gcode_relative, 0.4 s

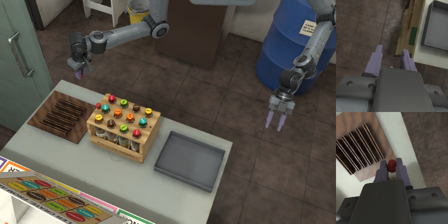R 121 -595 1051, -9 -12 -99, -78 62 0, 19. L 410 246 1065, 55 -20 -81, -35 -94 0, 39. Base. Camera 1140 -288 2134, -60 7 -80, 3 100 6

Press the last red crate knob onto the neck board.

T1 G91 G1 X60.8 Y72.7 Z14.9 A0.3 B0.1 C5.5 S10.3
